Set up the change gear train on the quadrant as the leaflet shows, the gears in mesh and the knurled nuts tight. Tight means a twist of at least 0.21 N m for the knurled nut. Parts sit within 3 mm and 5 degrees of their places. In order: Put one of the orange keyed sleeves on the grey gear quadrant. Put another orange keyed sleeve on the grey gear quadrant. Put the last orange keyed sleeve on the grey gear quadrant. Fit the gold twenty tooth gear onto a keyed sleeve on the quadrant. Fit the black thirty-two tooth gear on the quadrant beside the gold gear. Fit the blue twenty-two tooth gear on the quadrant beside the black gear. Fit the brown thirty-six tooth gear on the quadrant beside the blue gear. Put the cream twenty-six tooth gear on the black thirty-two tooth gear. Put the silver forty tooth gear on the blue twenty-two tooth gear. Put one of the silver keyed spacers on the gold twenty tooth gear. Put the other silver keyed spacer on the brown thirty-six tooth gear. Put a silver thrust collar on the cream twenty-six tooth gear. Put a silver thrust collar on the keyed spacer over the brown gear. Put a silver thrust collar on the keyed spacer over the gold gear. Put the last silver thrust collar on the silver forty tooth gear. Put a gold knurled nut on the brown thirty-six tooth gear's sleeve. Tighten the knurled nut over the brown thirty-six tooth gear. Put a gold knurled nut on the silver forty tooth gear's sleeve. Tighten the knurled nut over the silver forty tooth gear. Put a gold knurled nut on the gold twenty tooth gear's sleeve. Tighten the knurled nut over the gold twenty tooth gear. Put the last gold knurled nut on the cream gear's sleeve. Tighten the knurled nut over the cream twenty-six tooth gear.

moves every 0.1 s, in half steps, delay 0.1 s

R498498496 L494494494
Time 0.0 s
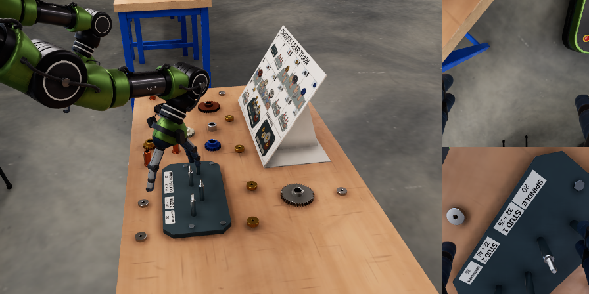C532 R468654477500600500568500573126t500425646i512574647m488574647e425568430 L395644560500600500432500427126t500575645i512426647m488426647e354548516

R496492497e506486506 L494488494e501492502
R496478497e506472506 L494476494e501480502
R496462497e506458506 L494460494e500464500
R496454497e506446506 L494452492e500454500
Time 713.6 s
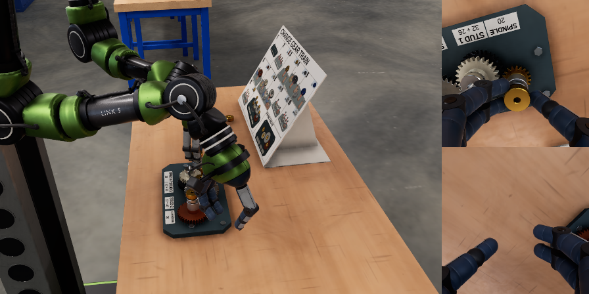C532 R501630408500600500421500561038t500472645i512527646m488527647e403586432 L482650492499600500524500597021t500523646i512485647m488485647e415587533

L498500501499602498500
L498500501499606498500t500489496m500509497
L498500501499608498500t500488496i500508497
L498498501499606498500t500487495i500509497m500511496
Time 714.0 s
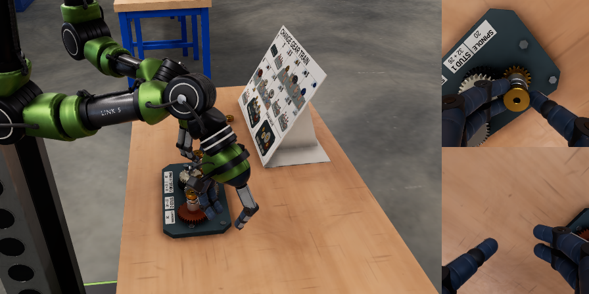C532 R501630408500600500421500561038t500472645i512527646m488527647e403586432 L482650492499600500568501573019t500522646i512486646m488485647e409588539

L498498501499606498500t500486495
L499498498499606498500
L499498498499608498500
L499498498499608498500
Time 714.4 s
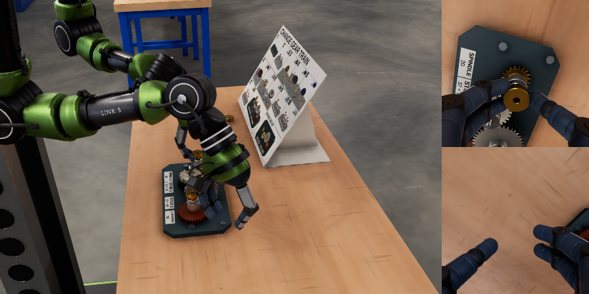C532 R501630408500600500421500561038t500472645i512527646m488527647e403586432 L482650492498600500597501523019t500521645i512486646m488485647e402587546

L499498498498602496500
L498498496498574496500
L498498496498542496500
hold
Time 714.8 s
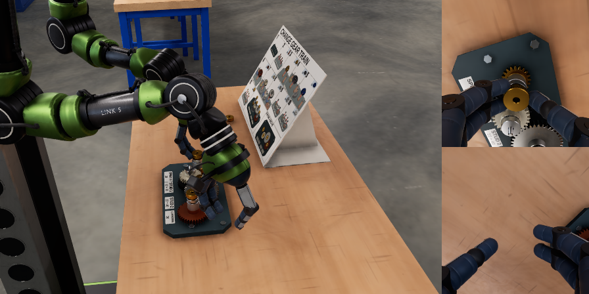C532 R501630408500600500421500561038t500472645i512527646m488527647e403586432 L483650492499600501595501469018t500521645i512486646m488485647e397586548

hold
hold
hold
Lt500490497i500508497m500509497
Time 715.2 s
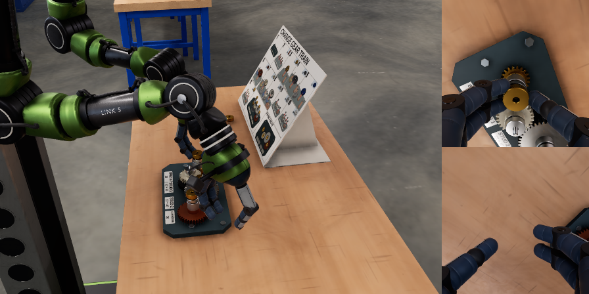C532 R501630408500600500421500561038t500472645i512527646m488527647e403586432 L483650492500600501592500462021t500522645i512485647m488484647e396586548

Lt500497499i500503499m500503499
Lt500501500i500499500m500499500
Lt500502500i500498500m500498500
Lt500503500i500497500m500497500
Lt500504500i500496500m500496500
Lt500505500i500492499m500492499
Lt500501500i500491499m500494499
Li500494500
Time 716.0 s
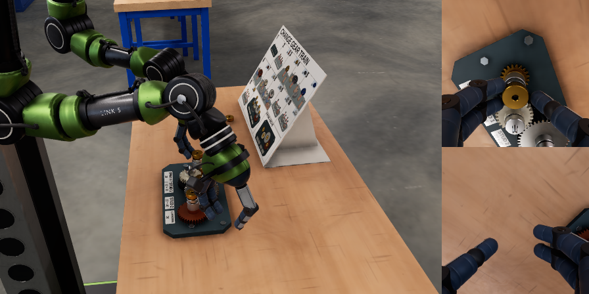C532 R501630408500600500421500561038t500472645i512527646m488527647e403586432 L483649491500600500592500462029t500526645i512480647m488479647e396586548

Li500498500
L498498501500494500500i500501500
L496500502500462500500
L496500502501424502500i500501500
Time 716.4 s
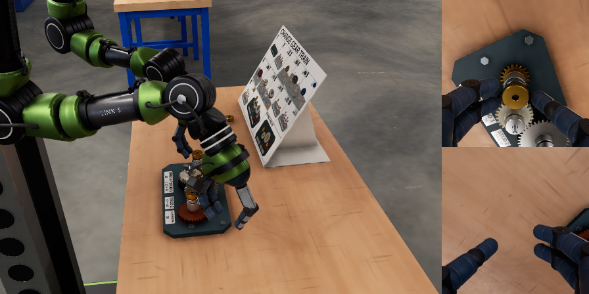C532 R501630408500600500421500561038t500472645i512527646m488527647e403586432 L483650491500600500593500463034t500526645i512474646m488476646e396586548

L498500501500394500500
L500496500500378500500
L502496499501372497500
L502496499501370497500
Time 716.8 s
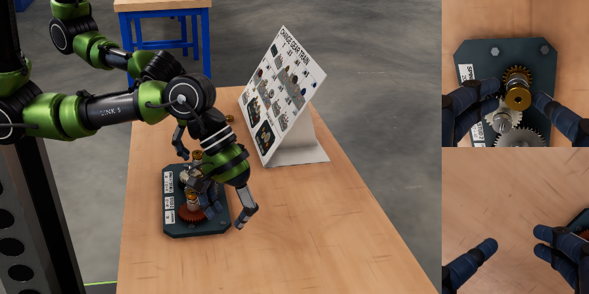C532 R501630408500600500421500561038t500472645i512527646m488527647e403586432 L482650492498600500600502509033t500526645i512475646m488475646e400587547

L502498499501370497500
L500498500502370499500
L500498500503370501500
L500498500503376501500
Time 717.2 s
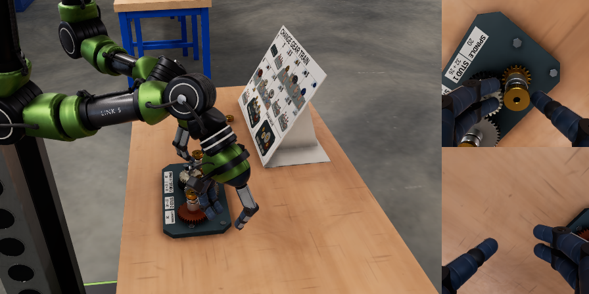C532 R501630408500600500421500561038t500472645i512527646m488527647e403586432 L482650492500600499570501571033t500526645i512475646m488475646e408588540

L498498501503410501500
L498498501503448501500
hold
hold
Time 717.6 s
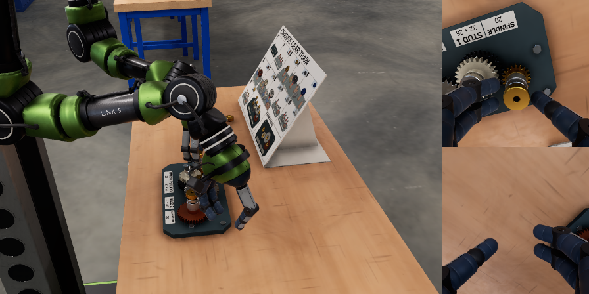C532 R501630408500600500421500561038t500472645i512527646m488527647e403586432 L482650492500600500523500597033t500526645i512475646m488475646e415587533

hold
hold
Lt500496500i500503500m500503500
Li500504500m500504500
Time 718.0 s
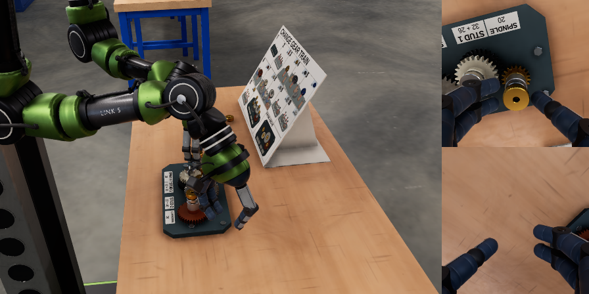C532 R501630408500600500421500561038t500472645i512527646m488527647e403586432 L482649492500600500520500598033t500526645i512475646m488475646e416587533

Lt500495500i500504500
Lt500501500i500504500m500504500
Lt500501500i500504500m500504500
Li500504500m500504500
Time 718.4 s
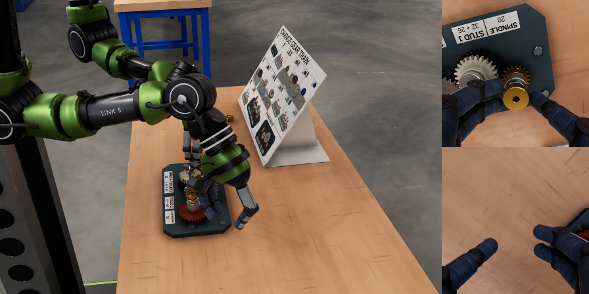C532 R501630408500600500421500561038t500472645i512527646m488527647e403586432 L483649492500600500520500598026t500523646i512480646m488480646e416587533

Li500504500m500504500
Li500504500m500504500
Li500504500m500504500
Li500501500m500499500
Lt500495499i500503499m500503499
Lt500490497i500506498m500506498
L498498501500506500500t500488496i500508497m500508497
L498498501500532500500t500492498i500506498m500506498
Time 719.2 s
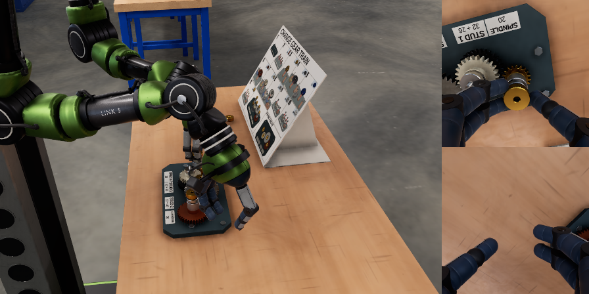C532 R501630408500600500421500561038t500472645i512527646m488527647e403586432 L482649492500600500520500598021t500522645i512485646m488484646e416587533

L496498500500564500500t500492498i500507498m500507498
L496498502500588500500
L496500502500602500500t500491497i500508497m500507498
L498500501499606498500t500490496
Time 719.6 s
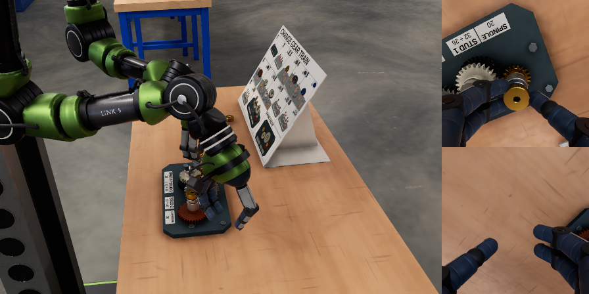C532 R501630408500600500421500561038t500472645i512527646m488527647e403586432 L482649492499600500545500590020t500522645i512485646m488485646e413588535

L498500501499608498500t500489496i500509497m500508497
L497498499499608498500t500488496m500509497
L497498499499608498500
L496500500499608498500i500509496
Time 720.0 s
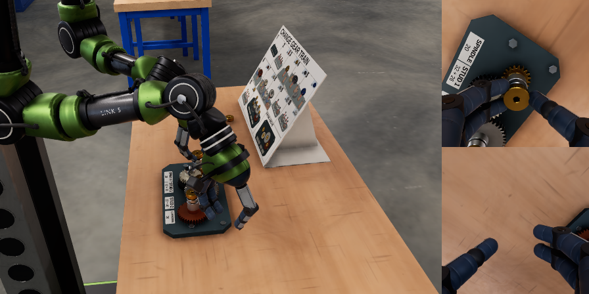C532 R501630408500600500421500561038t500472645i512527646m488527647e403586432 L482650492499600500586501550019t500521645i512485646m488485646e405588542

L496500500499608498500
L496500500499606498500
L497498499499602498500
L498498501498574496500
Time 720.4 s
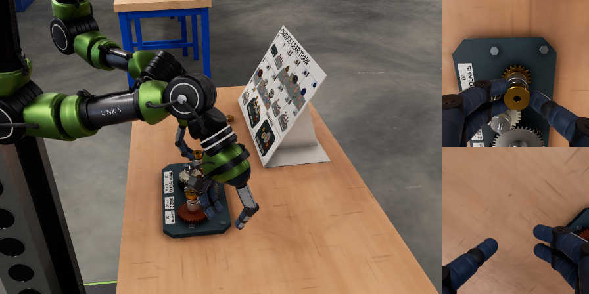C532 R501630408500600500421500561038t500472645i512527646m488527647e403586432 L482650491499600501600501494018t500522645i512485646m488487646e399587547

L499498503498544496500i500511496m500504498
hold
Li500514495m500502499
hold
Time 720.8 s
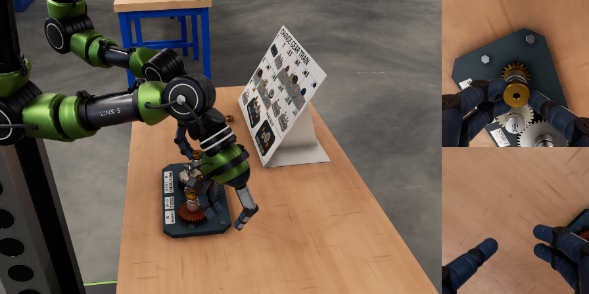C532 R501630408500600500421500561038t500472645i512527646m488527647e403586432 L482650491500600501593500463018t500521645i512483646m488489645e396586548

hold
Lt500492497i500511496m500502499
Lt500497499i500504499m500501500
Lt500501500i500499500m500499500
Lt500502500i500498500m500498500
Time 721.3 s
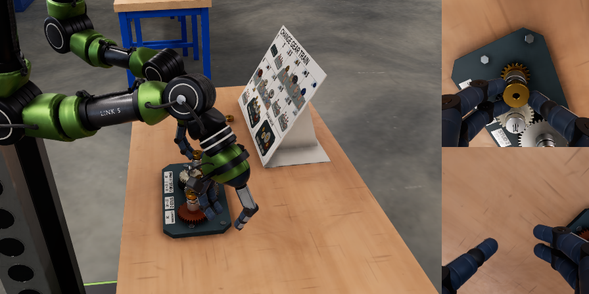C532 R501630408500600500421500561038t500472645i512527646m488527647e403586432 L482650491501600500592500462019t500521645i512482647m488489645e396586549

Lt500503500i500497500m500496500
L498500505t500504500i500497500m500495500
Lt500505500i500495500m500488500
Lt500502501m500487501
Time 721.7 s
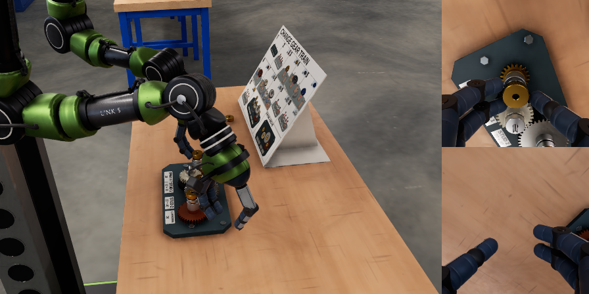C532 R501630408500600500421500561038t500472645i512527646m488527647e403586432 L482649491501600500592500462026t500525645i512478647m488484646e396586549

Lm500491501
Lm500497501
L497500499500494500500
L496500500501464502500
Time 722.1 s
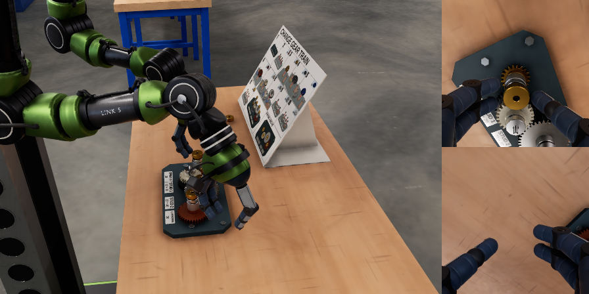C532 R501630408500600500421500561038t500472645i512527646m488527647e403586432 L482650492500600500593500462035t500526646i512475647m488474647e396586549

L496500502501430502500t500501500
L498500501500404500500
L502498499499390498500
L502500499501384497500
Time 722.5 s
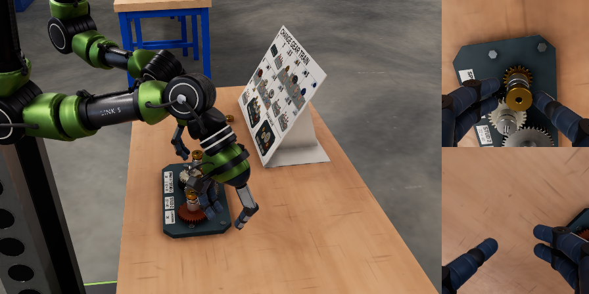C532 R501630408500600500421500561038t500472645i512527646m488527647e403586432 L482650492499600500600501497035t500527646i512475647m488474647e398587548

L504500498501388497500
L502498499501418497500
L502498499501452497500
hold
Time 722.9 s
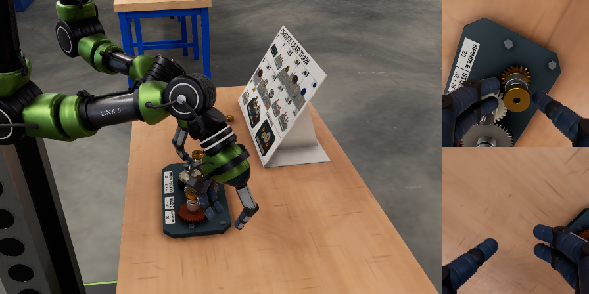C532 R501630408500600500421500561038t500472645i512527646m488527647e403586432 L482650492500600500587500549035t500527646i512475647m488475647e404587543

hold
hold
hold
Lt500495500i500504500m500505500
Lt500494500i500505500
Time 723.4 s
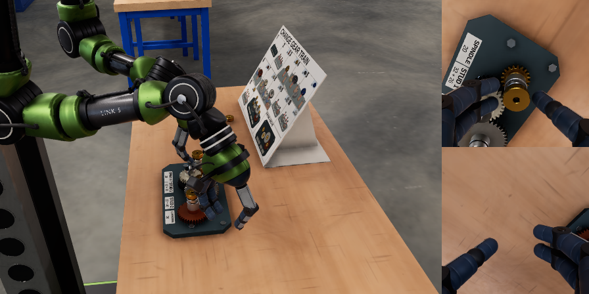C532 R501630408500600500421500561038t500472645i512527646m488527647e403586432 L483650492500600500584500554035t500527646i512475647m488475647e406588542

Li500505500m500506500
Lt500494500i500505500m500506500
Lt500500499i500505500m500506500
Li500505500m500506500
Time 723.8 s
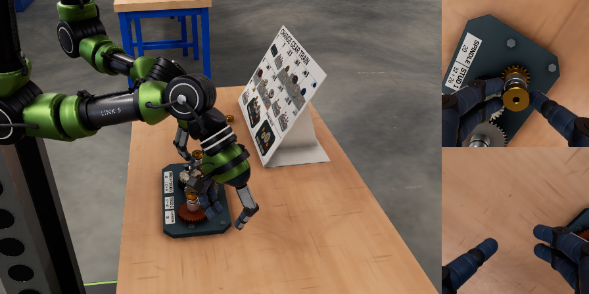C532 R501630408500600500421500561038t500472645i512527646m488527647e403586432 L483650492500600500584500554025t500522646i512480647m488481647e406588542

Li500505500m500506500
Lt500494498i500504498m500504498
Lt500481493i500512495m500512494
L498498501t500471487i500519491m500520490
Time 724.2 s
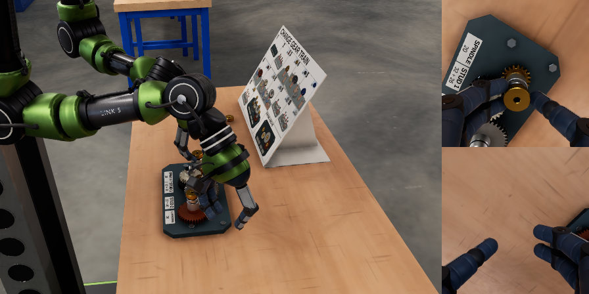C532 R501630408500600500421500561038t500472645i512527646m488527647e403586432 L482650492500600500584500554022t500523645i512484647m488485647e406588542

Lt500469484i500522490m500523489
Lt500470485
L496496500500500500500t500471486
hold
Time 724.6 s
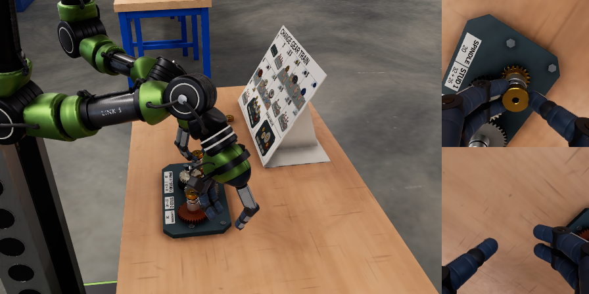C532 R501630408500600500421500561038t500472645i512527646m488527647e403586432 L483650492500600500584500554017t500520644i512485646m488486646e406588542

hold
L497496499500514500500
L497496499500524500500
L497496499500524500500
hold
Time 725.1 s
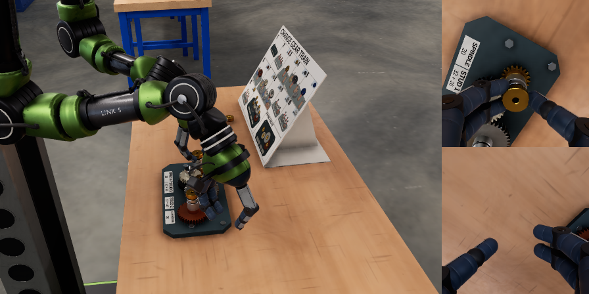C532 R501630408500600500421500561038t500472645i512527646m488527647e403586432 L483650492499600500588500548017t500520644i512485646m488486646e405588543

hold
hold
hold
L497496499499516498500
L496496500499528498500
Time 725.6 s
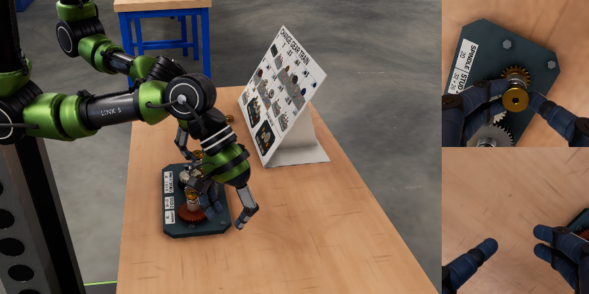C532 R501630408500600500421500561038t500472645i512527646m488527647e403586432 L483650492499600500590501544017t500520644i512485646m488486646e404587543

L496494500500528500500
hold
hold
L496496500
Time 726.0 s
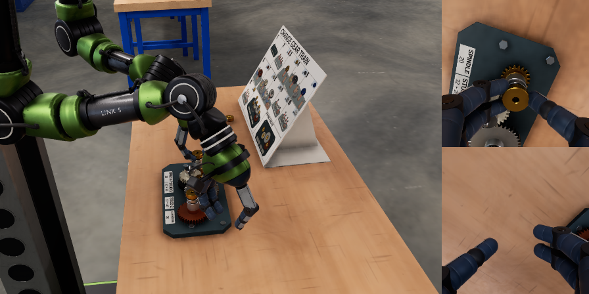C532 R501630408500600500421500561038t500472645i512527646m488527647e403586432 L483650492499600500594501534017t500520644i512485646m488486646e403587545

hold
hold
L496496502499514498500
L496494502499526498500
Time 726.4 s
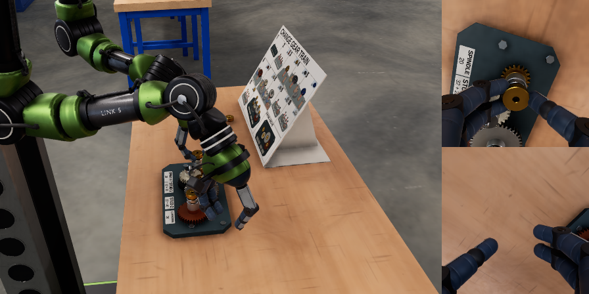C532 R501630408500600500421500561038t500472645i512527646m488527647e402586432 L483650492499600500595501532017t500520644i512485646m488487646e403587545

L496494502499526498500
Lt500472486i500523489m500521490
hold
hold
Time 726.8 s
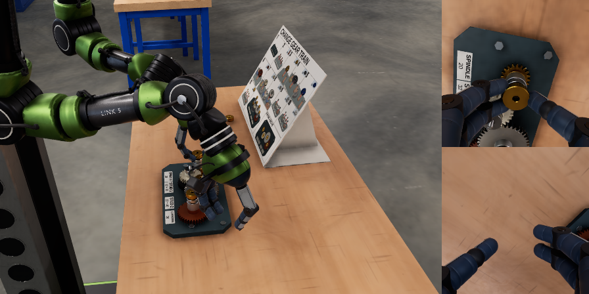C532 R501630408500600500421500561038t500472645i512527646m488527647e402586432 L483650491500600500598500522017t500520644i512484646m488487646e401587546

hold
hold
L496496502502516499500
L496496502502528499500
L496496502502526499500
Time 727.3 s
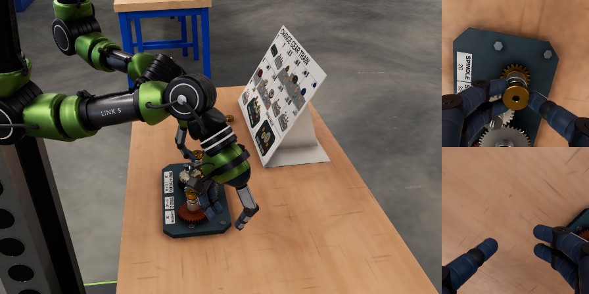C532 R501630408500600500421500561038t500472645i512527646m488527647e403586432 L483650491500600500598500518017t500520644i512484646m488488646e401587546

L497496504500518500500
hold
Lt500472487i500525488m500519491
hold
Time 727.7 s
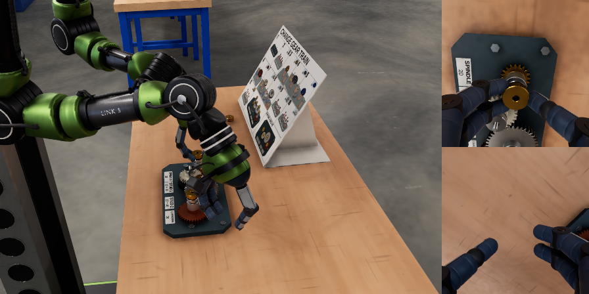C532 R501630408500600500421500561038t500472645i512527646m488527647e403586432 L483650491499600500600501509017t500520644i512484646m488488646e400587547

hold
L496496505500516500500
L496496505500528500500
L496496505502526499500
L496496505501518497500
